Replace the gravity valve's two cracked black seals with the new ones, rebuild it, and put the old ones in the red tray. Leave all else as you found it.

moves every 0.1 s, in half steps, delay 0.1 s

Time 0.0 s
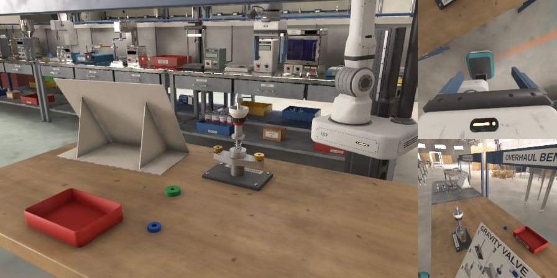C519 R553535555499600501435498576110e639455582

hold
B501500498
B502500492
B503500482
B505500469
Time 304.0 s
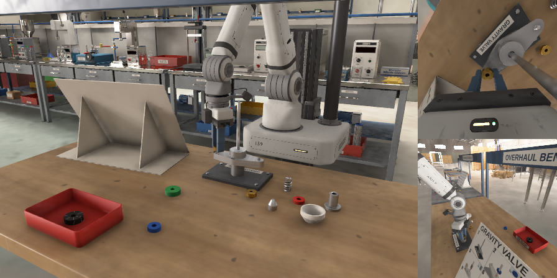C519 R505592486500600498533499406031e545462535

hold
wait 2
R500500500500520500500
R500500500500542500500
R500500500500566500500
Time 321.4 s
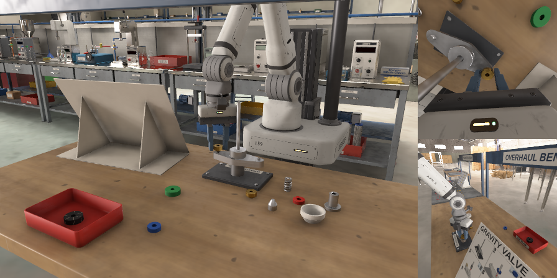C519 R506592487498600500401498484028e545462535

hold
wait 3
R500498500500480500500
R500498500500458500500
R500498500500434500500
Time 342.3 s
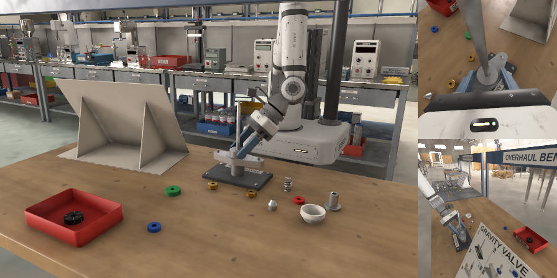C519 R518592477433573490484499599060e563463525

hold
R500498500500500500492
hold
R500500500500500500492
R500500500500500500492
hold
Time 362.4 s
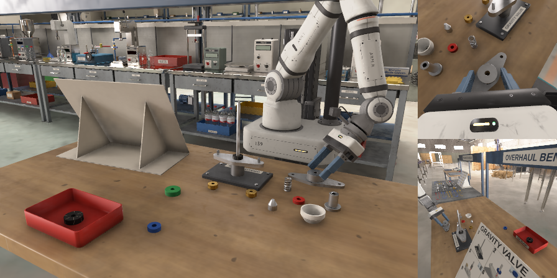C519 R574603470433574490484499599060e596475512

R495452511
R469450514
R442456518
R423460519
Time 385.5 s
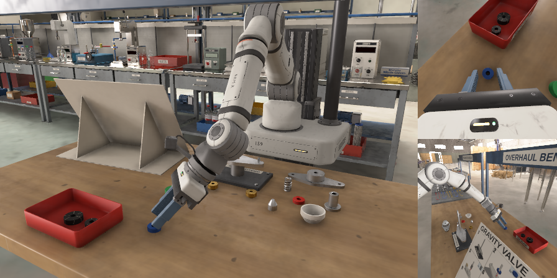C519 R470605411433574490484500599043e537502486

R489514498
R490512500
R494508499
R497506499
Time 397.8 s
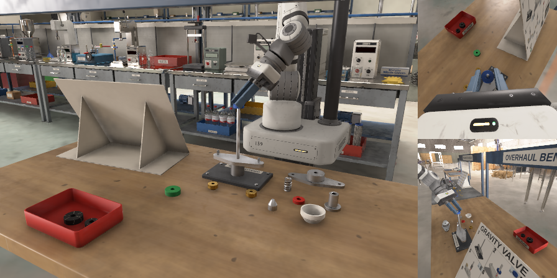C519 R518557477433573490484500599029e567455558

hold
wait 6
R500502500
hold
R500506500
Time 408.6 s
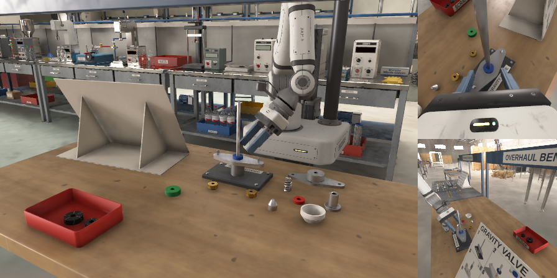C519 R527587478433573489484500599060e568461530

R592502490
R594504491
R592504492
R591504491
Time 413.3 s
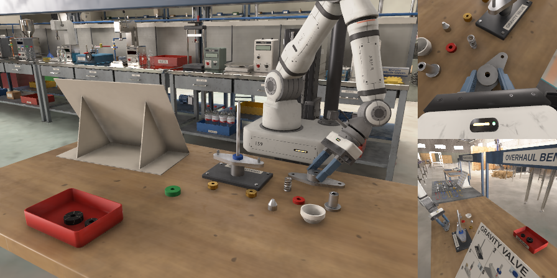C519 R573606469433574490484499599047e596476510

R500468500
R501462502
R501456502
R501450502
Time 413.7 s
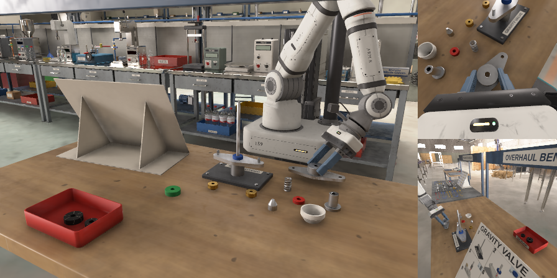C519 R573600469433574490484499599047e593472514

R500444500
R500438500
R500432500
R501430502
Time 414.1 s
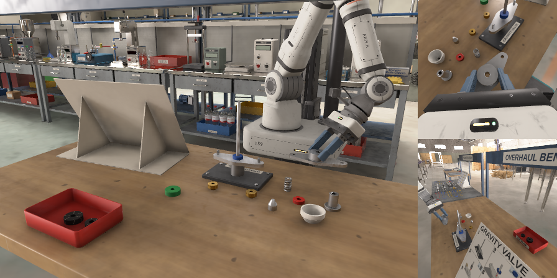C519 R573589469433574490484499599047e589467523

R500428500
R500428500
R500430500
R501430502
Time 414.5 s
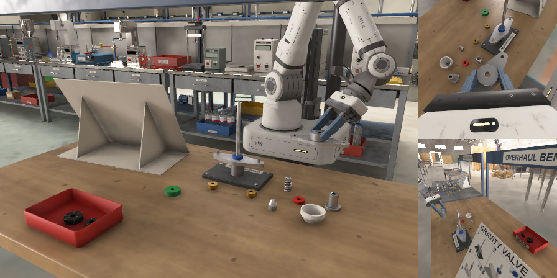C519 R573575469433574490484499599047e584462533

R501430502
R500428500
R500430500
R498430501
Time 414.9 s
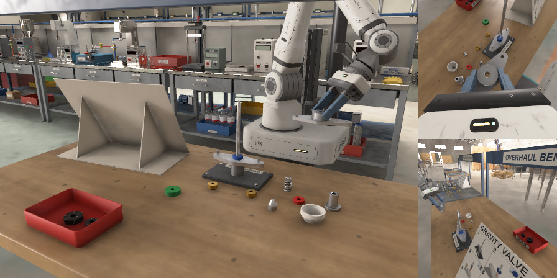C519 R573561470433574490484499599047e580458542

R489430502
R481434504
R465446505
R451458507
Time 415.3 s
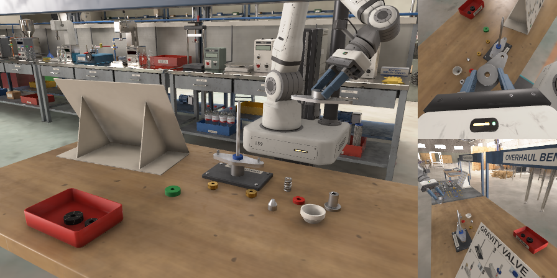C519 R571547470433574490484499599047e575456551

R439474510
R435486511
R434492509
R434494509
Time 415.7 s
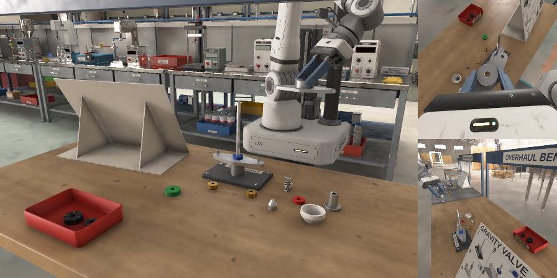C519 R559541472433574490484500599047e571455558

R435494511
R436494513
R435494511
R433496512
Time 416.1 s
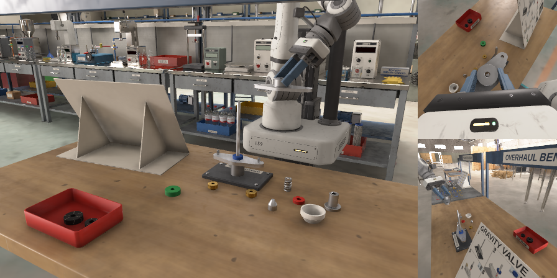C519 R545541474433574490484500599047e569455563

R433496512
R435496511
R439496510
R444498507
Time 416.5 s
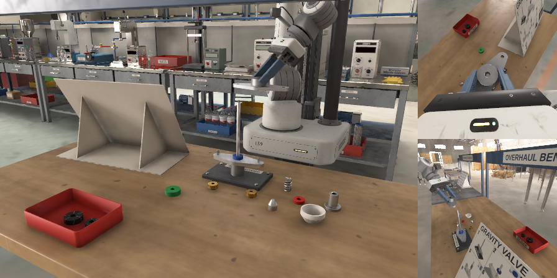C519 R532541475433574490484500599047e568455567

R453502506
R461506507
R476512504
R491514501
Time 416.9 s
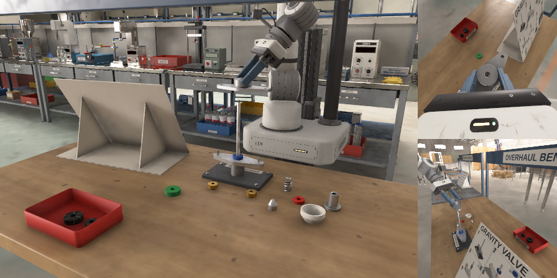C519 R520542477433574490484499599047e569455567

R500514500
R503510501
hold
R500498500
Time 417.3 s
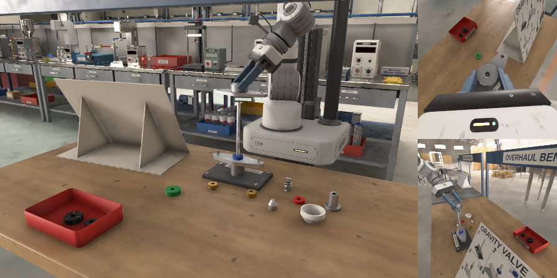C519 R518545477433574490484499599047e568455565

hold
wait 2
R501498502
R501502502
R501504502
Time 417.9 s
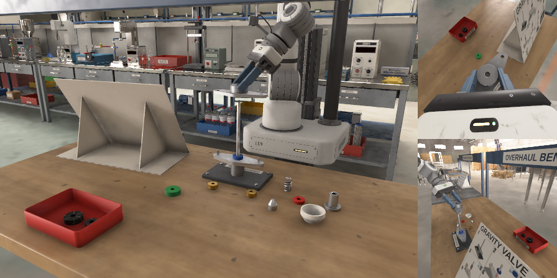C519 R518546477433574490484500599047e568455565

R503502501
R503502501
R501502502
R500502500
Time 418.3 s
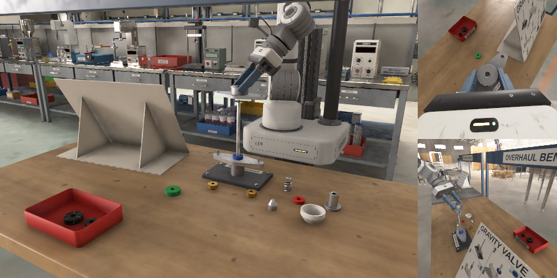C519 R518547477433574490484500599047e568455564

R500502500
R503502501
R501502502
R501502502
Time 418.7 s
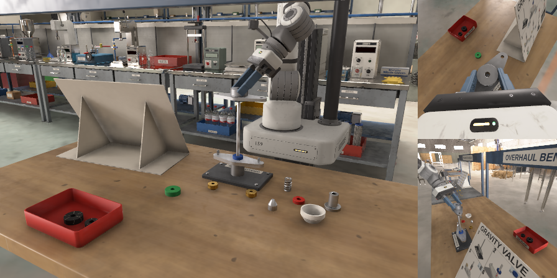C519 R518548477433574490484500599047e568455564

R500504500
R502504499
R501502502
R501502502
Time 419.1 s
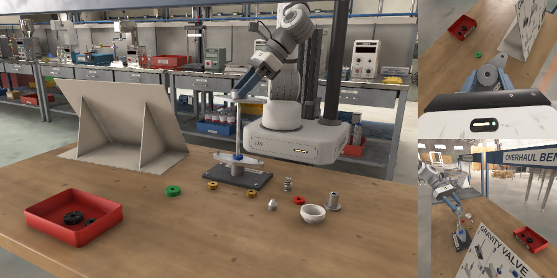C519 R518549477433574490484500599047e568455563

R501502502
R503502501
R503502501
R501502502
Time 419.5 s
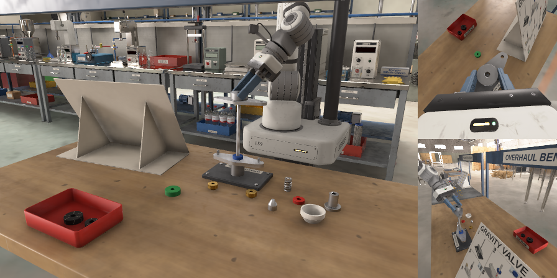C519 R519551477433574490484499599047e568455562

R500502500
R500502500
R500502500
R501502502
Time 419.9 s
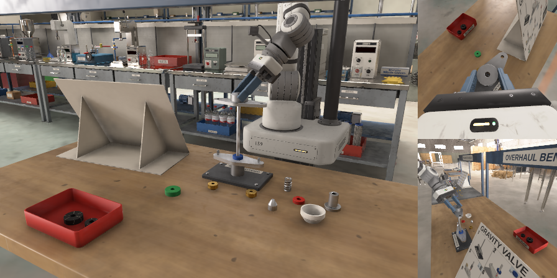C519 R519552477433574490484500599047e568455561

R501502502
R501502502
R501504502
hold
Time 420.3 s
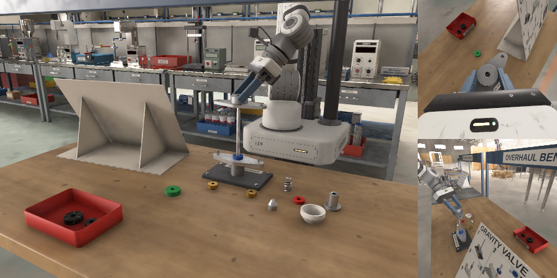C519 R518553477433574490484500599047e568455561

R500502500
R500502500
R501504502
R503502501
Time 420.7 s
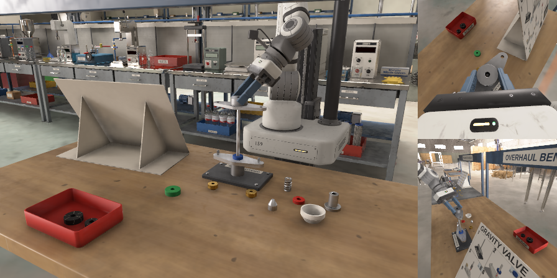C519 R518554477433574490484500599047e568455560

R503502501
R502502499
R503502501
R503502501
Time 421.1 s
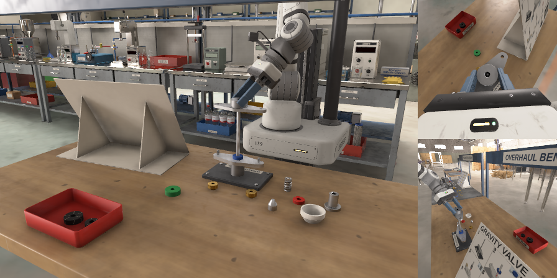C519 R518555477433574490484499599047e568455559

R503502501
R503494501
hold
hold
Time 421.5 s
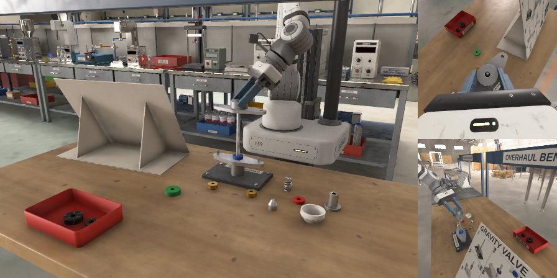C519 R518556477433574490484499599047e567455558

hold
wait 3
R500498500
hold
R501500502
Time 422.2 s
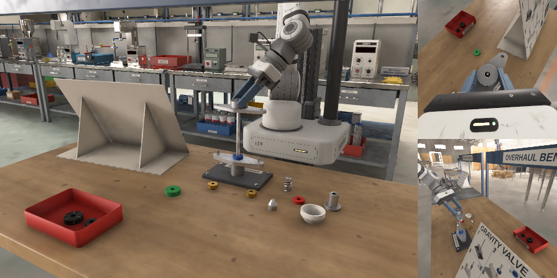C519 R518556477433574490484500599047e567455559

R501500502
R500504500
R500508500
R500510500
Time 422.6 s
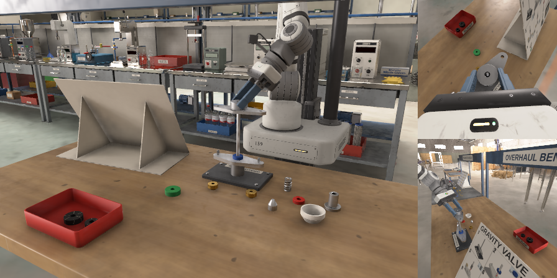C519 R518557477433574490484500599047e567455558

R501508502
R501508502
R501508502
R501508502
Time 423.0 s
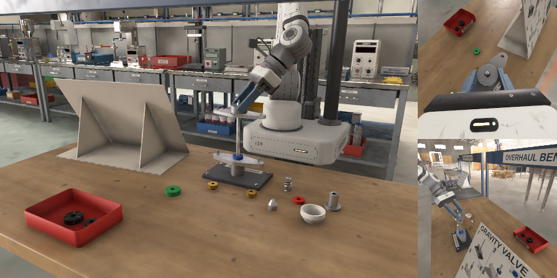C519 R518560477433574490484500599047e567455556

R501508502
R501508502
R503510501
R503510501
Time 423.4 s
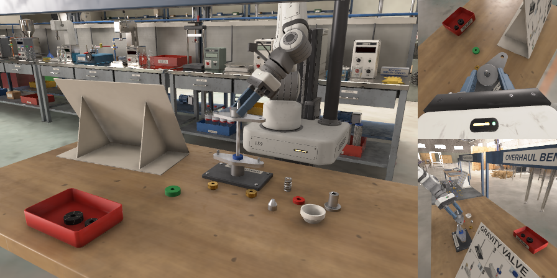C519 R518562478433574490484499599047e567456554

R503508501
R500506500
R501508502
R501510502
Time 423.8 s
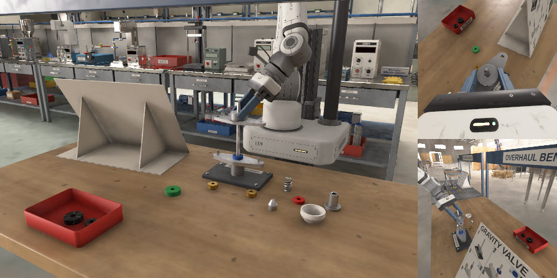C519 R518565477433574490484500599047e567456552

R501510502
R500508500
R500508500
R501508502
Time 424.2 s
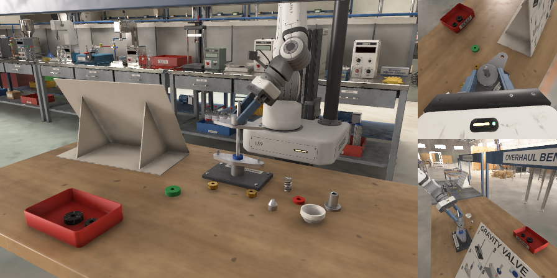C519 R518567477433574490484499599047e566456550

R501508502
R503508501
R503508501
R501508502
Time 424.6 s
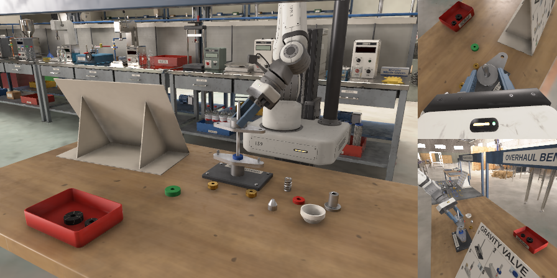C519 R518570477433574490484500599047e566457548

R501508502
R501508502
R501510502
R501510502
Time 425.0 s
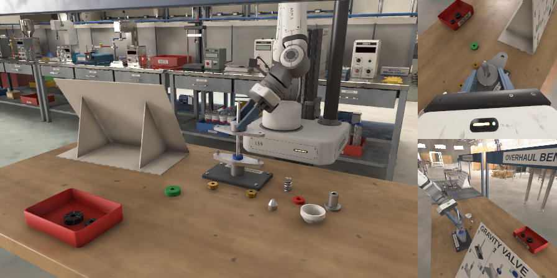C519 R518572478433574490484500599047e566457546

R503508501
R503506501
R503508501
R501508502
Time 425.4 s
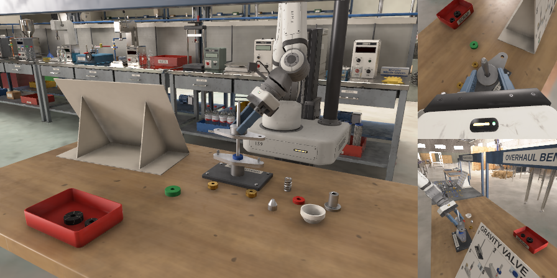C519 R518574477433574490484499599047e566457543

R503508501
R503508501
R503510501
R503508501
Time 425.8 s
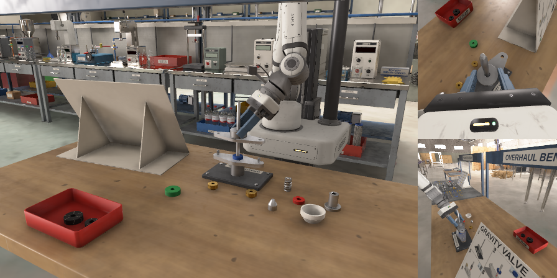C519 R518577477433574490484500599047e565458541

R501508502
R501508502
R503508501
R503508501
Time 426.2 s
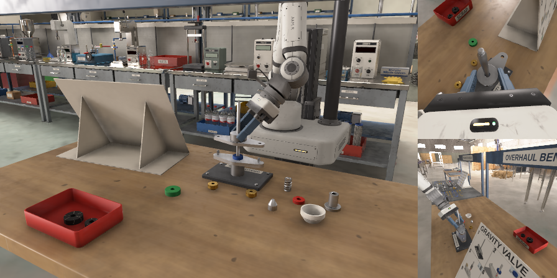C519 R518580478433574490484500599047e565459538

R503508501
R501508502
R501508502
R501508502
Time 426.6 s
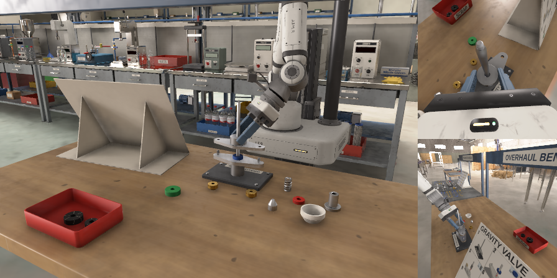C519 R518582477433574490484500599047e565459536

R503508501
R503510501
R501510502
R501508502
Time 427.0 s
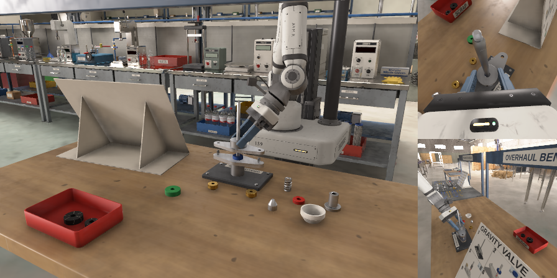C519 R518584477433574490484500599047e564460533

R503506501
R503504501
hold
R501498502
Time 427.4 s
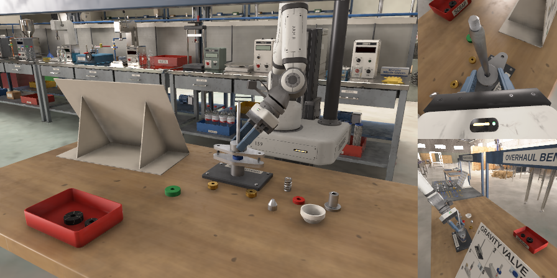C519 R518587477433574490484499599047e564461531

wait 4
R503498501
R502500499
hold
hold
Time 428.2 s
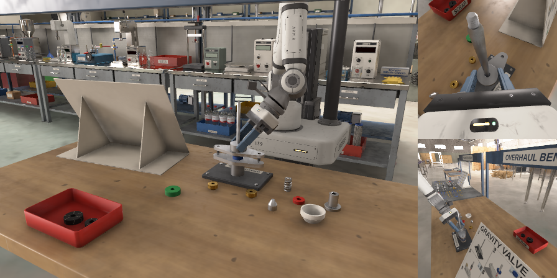C519 R518587477433574490484500599047e564461530

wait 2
R501498502
R501500502
R501502502
hold
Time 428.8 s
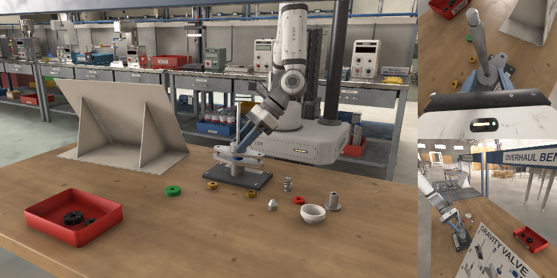C519 R518588477433574490484500599047e564462530

R503500501
hold
R501500502
R501502502
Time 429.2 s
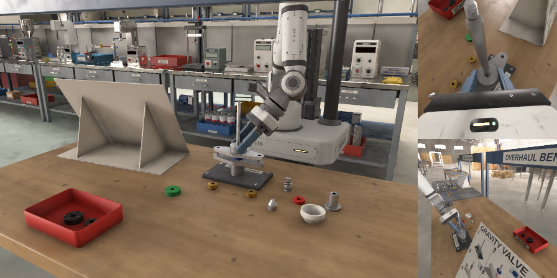C519 R518588477433573490484499599047e564462529

hold
R503500501
R503500501
hold
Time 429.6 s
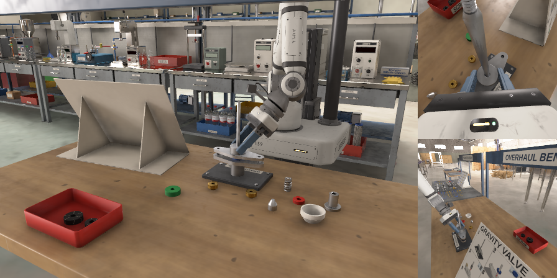C519 R518589477433574489484500599047e564462528

R503500501
R501500502
R501500502
R501500502
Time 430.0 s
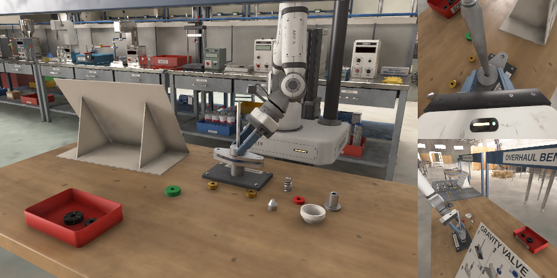C519 R518590477433574490484499599047e564462528

R501500502
R503502501
R503502501
hold
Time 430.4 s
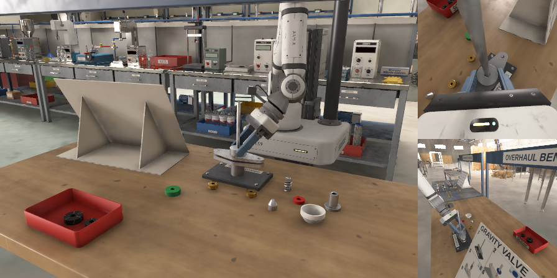C519 R518591477433574489484500599047e563463527

R501500502
hold
R501500502
R503500501
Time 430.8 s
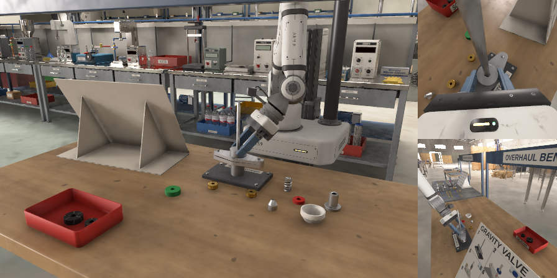C519 R518591477433574489484499599047e563463526

hold
R501502502
hold
R501496502500500500500
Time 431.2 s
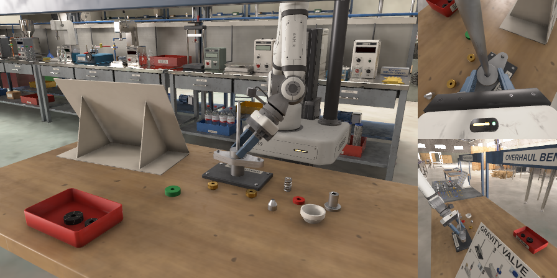C519 R518592477433574489484500599047e563463526

hold
hold
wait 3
R503498501
R503498501501502502500
